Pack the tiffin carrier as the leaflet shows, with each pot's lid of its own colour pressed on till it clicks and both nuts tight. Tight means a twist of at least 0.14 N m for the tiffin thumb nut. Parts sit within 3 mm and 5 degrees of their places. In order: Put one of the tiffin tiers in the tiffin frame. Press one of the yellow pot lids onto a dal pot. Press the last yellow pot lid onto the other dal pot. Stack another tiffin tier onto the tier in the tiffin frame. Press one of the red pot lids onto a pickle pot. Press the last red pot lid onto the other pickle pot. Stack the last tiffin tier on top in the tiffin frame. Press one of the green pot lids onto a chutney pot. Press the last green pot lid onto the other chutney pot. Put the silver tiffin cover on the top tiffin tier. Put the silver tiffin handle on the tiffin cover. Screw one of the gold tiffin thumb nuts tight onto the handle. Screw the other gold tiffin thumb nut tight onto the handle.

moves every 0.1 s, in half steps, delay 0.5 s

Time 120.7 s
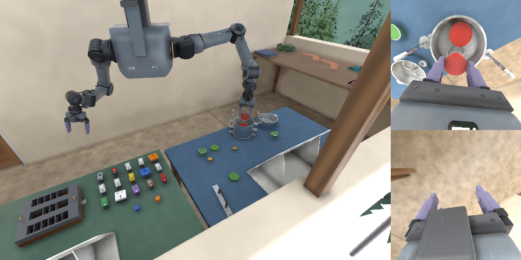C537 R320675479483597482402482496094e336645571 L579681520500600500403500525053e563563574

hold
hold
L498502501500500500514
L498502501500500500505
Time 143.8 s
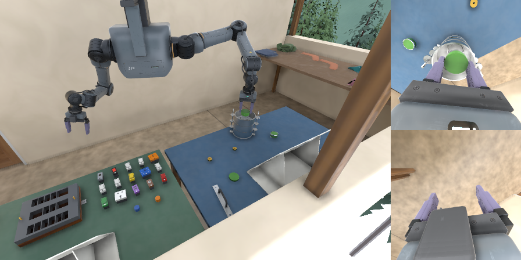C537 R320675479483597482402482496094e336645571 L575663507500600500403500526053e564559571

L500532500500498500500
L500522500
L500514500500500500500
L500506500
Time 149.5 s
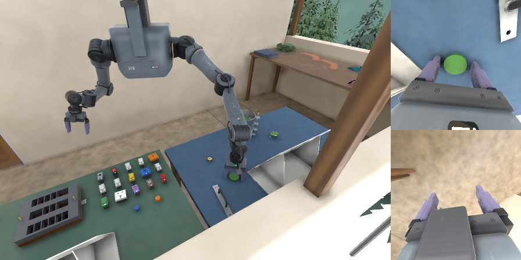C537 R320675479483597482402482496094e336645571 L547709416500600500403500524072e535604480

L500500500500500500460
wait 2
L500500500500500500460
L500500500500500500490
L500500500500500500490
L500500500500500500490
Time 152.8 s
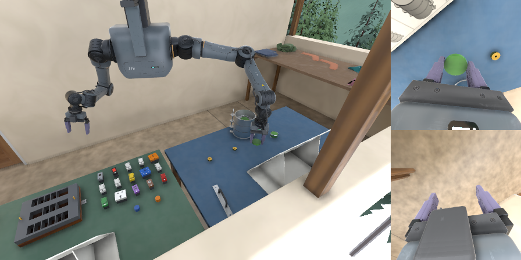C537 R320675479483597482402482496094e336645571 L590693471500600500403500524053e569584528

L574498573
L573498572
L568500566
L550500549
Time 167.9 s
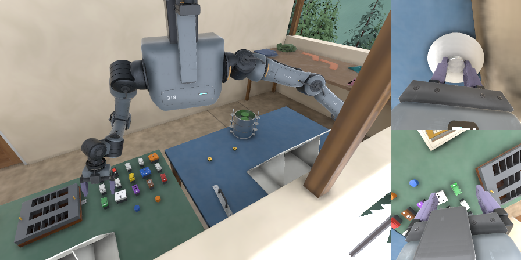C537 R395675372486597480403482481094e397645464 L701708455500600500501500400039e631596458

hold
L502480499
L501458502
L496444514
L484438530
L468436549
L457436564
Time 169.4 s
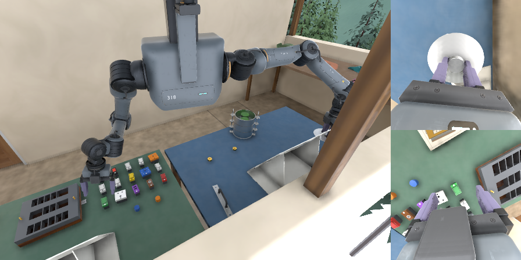C537 R395675372486597479403482481094e397645464 L689682474500600500501500400038e628568489

L436436447e470468523
L438440437e478478517
L439444436e484482509
L445446439e488486505
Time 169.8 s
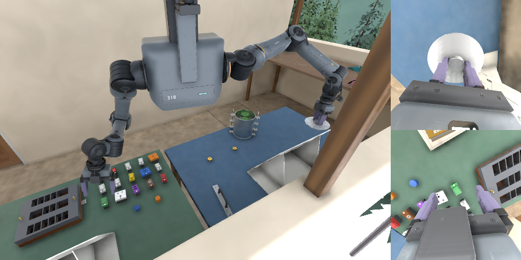C537 R395675372486597480403482481094e397645464 L673665481501600500501500400038e614553509

L459460453
L474476470500500500500
L487488485
hold
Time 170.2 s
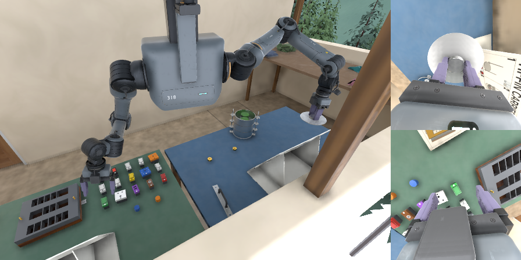C537 R395675372486597480403482481094e397645464 L660652472501600500501500400038e609549513

hold
L502500499
hold
hold
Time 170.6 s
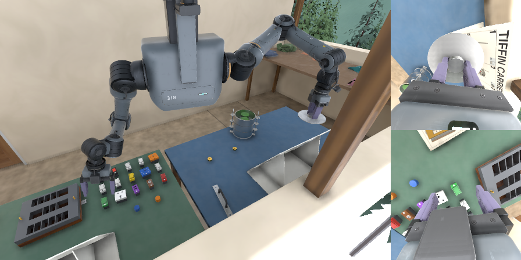C537 R395675372486597480403482481094e397645464 L650643461501600500501500400038e607546514

B499498501
B494492502
B488483504
B482474507
B477466510
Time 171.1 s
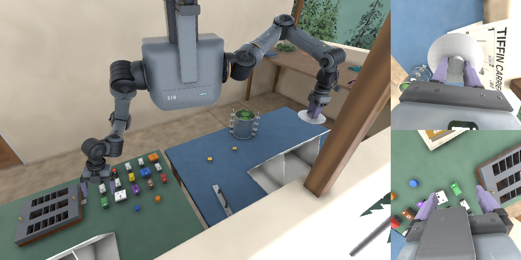C537 R395675372486597480403482481094e397645464 L650643461501600500501500400038e607546514

B473459512
B469454513
B466450513
B464448514
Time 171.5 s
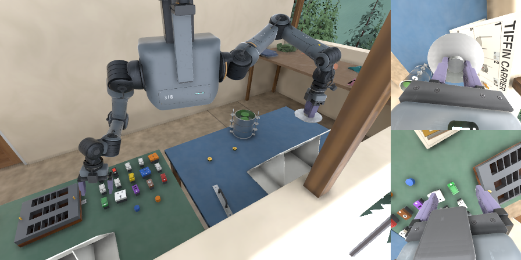C537 R390676373486597479404482480094e393645465 L645643465501600500502500400038e603546517

B464447515
B465447515
B466449514
B468453513
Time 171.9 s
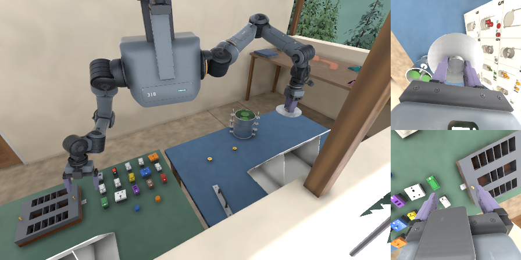C537 R372675378487597479404482477094e373645470 L623643479501600500506500400038e581546529

B471458512
B475464511
B480471508
B486479506
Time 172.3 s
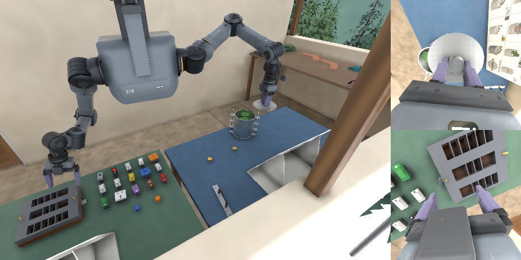C537 R349675383488597478406482472094e346645475 L595643496501600500510500401038e550546543

B492488503
hold
hold
hold
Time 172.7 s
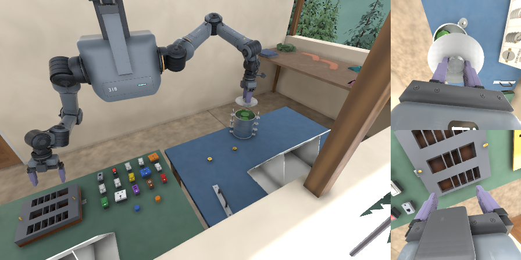C537 R331675387489597478407482469094e324645479 L573643508501600500514500401038e525546555

hold
hold
hold
hold
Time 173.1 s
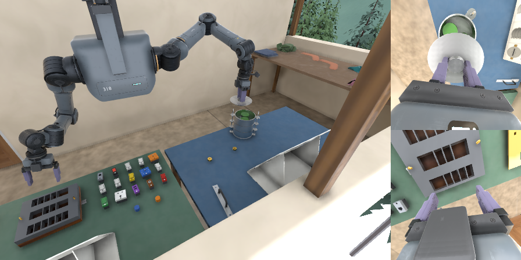C537 R327675387489597478407482468094e317645480 L568643511501600500515500401038e518546558

L500512500500496500500
L502528499500492500500
L503544497500488500500
L504552499500484500500
L503544500500486500500
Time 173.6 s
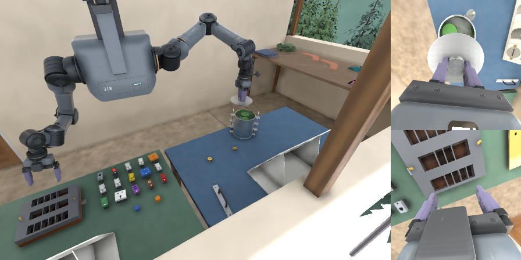C537 R327675387489597478407482468094e317645480 L568643511501600500515500401038e518546558

L502526499500492500500
L501512502
hold
L500498500
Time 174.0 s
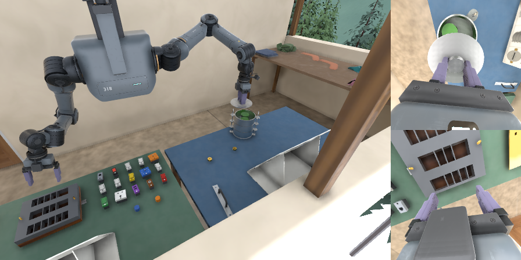C537 R327675387489597478407482468094e317645480 L568650511500600500522500402038e521549556

hold
hold
L500500500
L507502502
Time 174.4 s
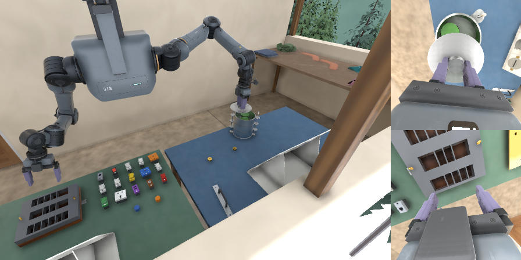C537 R327675387489597478407482468094e317645480 L568656511500600500527500404038e522551556

L517504504
L531508508
L545514512
L538526510e521522487
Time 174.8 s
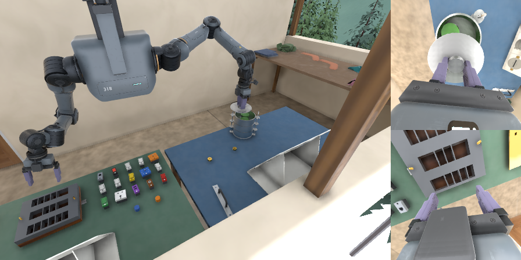C537 R327675387489597478407482468094e317645480 L568656511500600500527500404038e522550556

L521540506e518524490
L506544500
L500538500
L501528502
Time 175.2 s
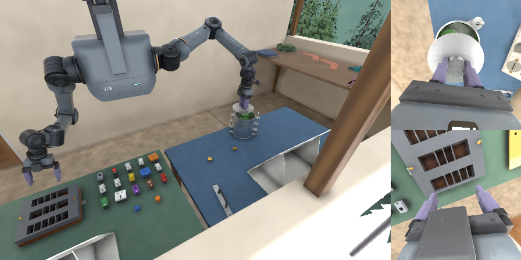C537 R327675387489597478407482468094e317645480 L573657512500600500527500404038e524551554

L501518502
L500514500
L499512498
L500508500
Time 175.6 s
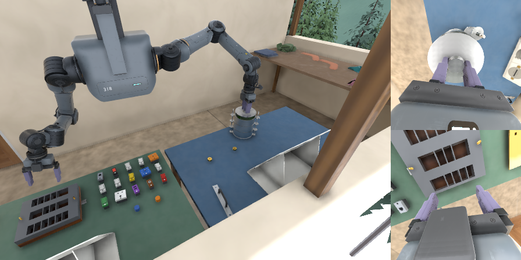C537 R327675387489597478407482468094e316645480 L577666513500600500527500404038e528555551

L500502500
hold
hold
L500500500500500500514
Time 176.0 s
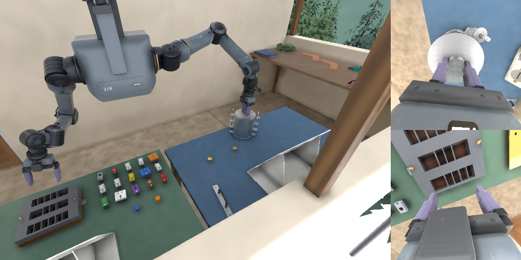C537 R327675387489597478407482468094e316645480 L578671513500600500527500404038e530557550

L500500500500500500512
hold
hold
hold
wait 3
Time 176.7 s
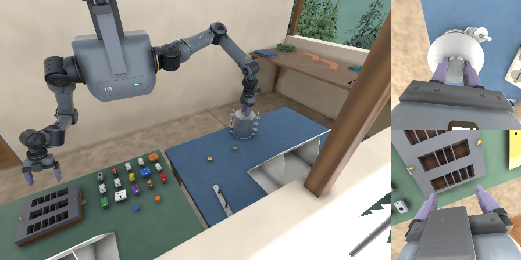C537 R327675387489597478407482468094e316645480 L578671513500600500527500404038e530557550

L500482500
L499464498
L494462487500494500500
L487468466500488500486
L475478437500482500500
L465488414500476503500e521520485
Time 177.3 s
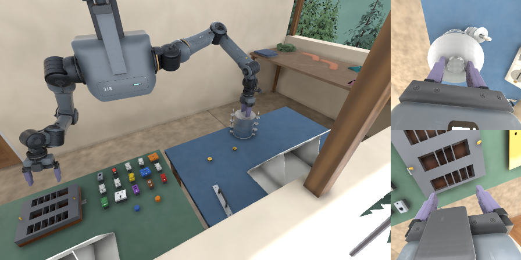C537 R327675387489597478407482468094e316645480 L578671513500600500527500404050e530557550

L462496401500472503500e532530473
L463504400500470500500
L463512402500468500500
L462516404500464500500
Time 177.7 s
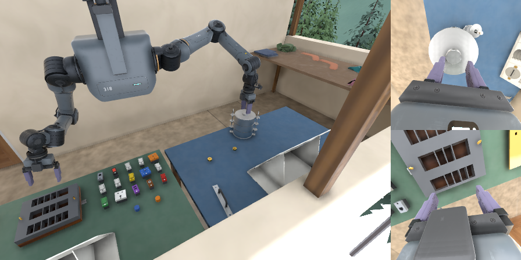C537 R327675388489597478407482468094e316645480 L576663509500600500532500405050e528555551

L463518405500464500500
L466520408500464500500
L467522413500464500500
L468522414498464501500
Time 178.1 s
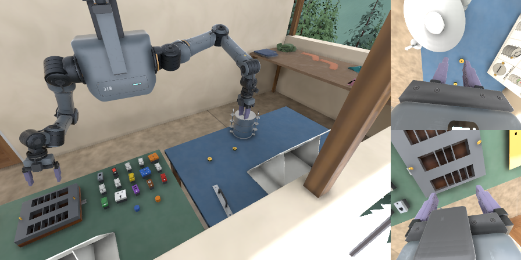C537 R327676387489597478407482468094e317645480 L568662489500600500551500414036e535560545

L468522417498464501500
L468522417500464500500
L469522416500464500500
L469522416500464500500
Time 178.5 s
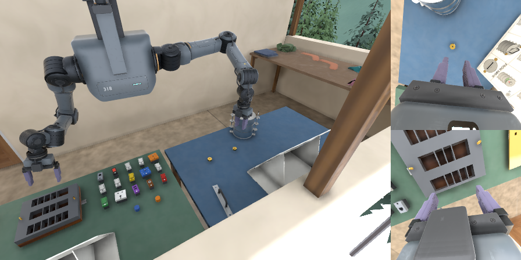C537 R327675387489597478407482468094e316645480 L560666468500600500572500431036e544567532

L468524417500464500500
L468524414500464500500
L467524413500464500500e500530408
L467524410500464500500e494528407
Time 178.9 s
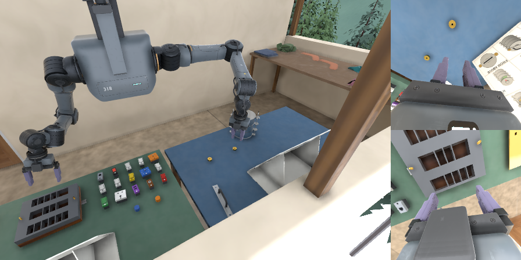C537 R327675388489597478407482468094e316645480 L553671449500600500588500453036e550575516

L467526407500466500500e487530405
L464528407500466500500e480530406
L463528405500466500500
L463528405500468500500
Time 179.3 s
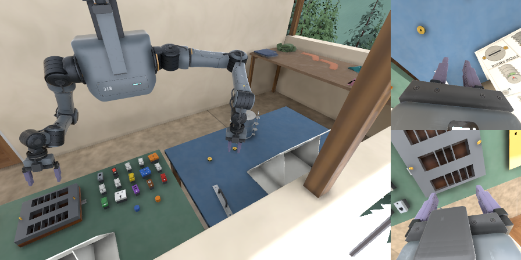C537 R327675388489597478407482468094e316645480 L545677427500600500599500483036e552584492

L464526407499472498500
L468524414499476498500
L476518436497484500500
L486512459498492501500
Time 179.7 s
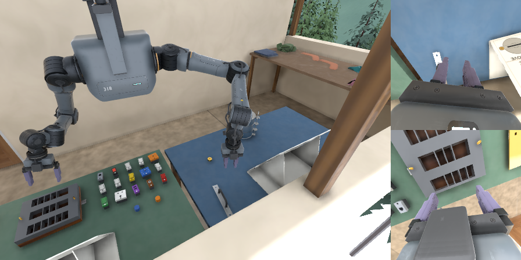C537 R327675387489597478407482468094e316645480 L538682409500600501600500507036e549590476

L494506481500496500500
hold
hold
hold
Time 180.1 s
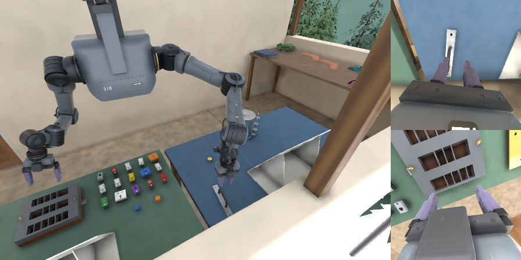C537 R327675387489597478407482468094e317645480 L530688389500600501596500529036e540596456

L502512499
L502526499500502500500
L499540498
L500548500
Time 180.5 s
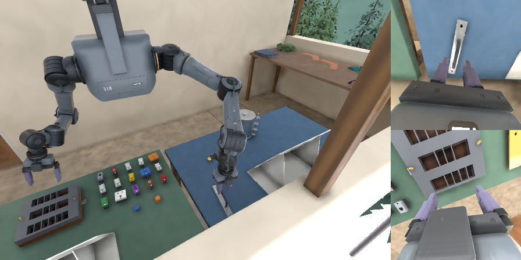C537 R327675387489597478407482468094e317645480 L528690383500600500594500533036e537597451

L500540500
L500524500
hold
hold
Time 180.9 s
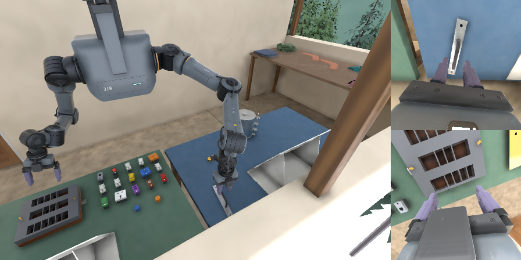C537 R327675387489597478407482468094e317645480 L528694382499600500595500532036e535600450

L500500500499500498464
hold
L500500500
hold
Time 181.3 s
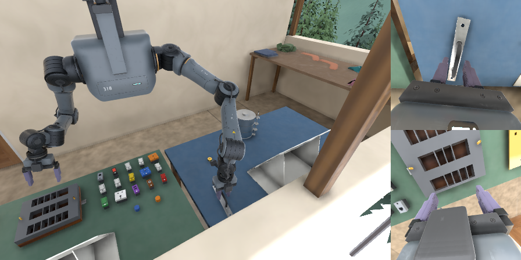C537 R327675387489597478407482468094e317645480 L528701382499600500595500532036e534602449

hold
hold
hold
hold
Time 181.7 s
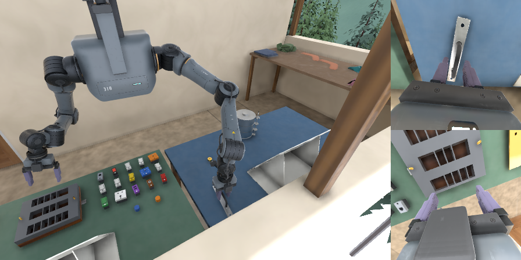C537 R327675387489597478407482468094e317645480 L528701383500600500595500532036e534602449

hold
hold
L500480500
L501458502
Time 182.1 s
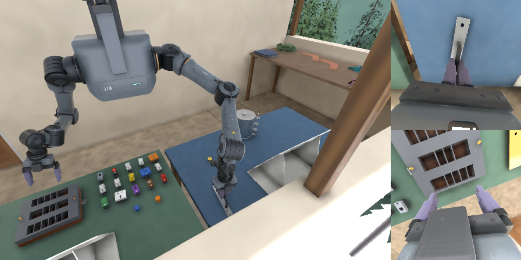C537 R327675387489597478407482468094e317645480 L528701383500600500595500532009e534602449

L506446513500496500500
L509446529501490502500e530468529
L520448554501482502500e542456548
L527450577500476500500e548458574
L530456590500472500500e546456587
L529460594501472502500e538460586
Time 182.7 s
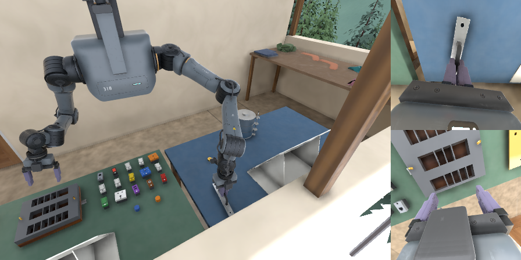C537 R327675387489597478407482468094e317645480 L528695383500600499595500533009e535600450

L530462593501470502500e530468593
L531462594501468502500
L531462594501466502500
L531464594500466500500
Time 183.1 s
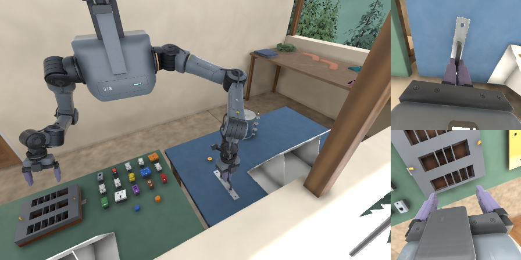C537 R327675387489597478407482468094e317645480 L533683397501600499588500547009e544592462

L530464593500466500500
L531464594501466502500
L533462593501468502500
L533462593500468500500
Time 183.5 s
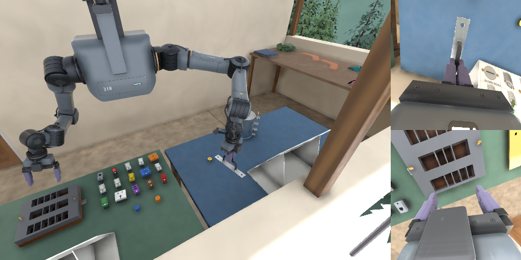C537 R327675388489597478407482468094e317645480 L541674420500600500572500569009e552583489

L533462593500470500500
L533460590500472500500
L533460590500474500500
L533462593501478502500e459456572
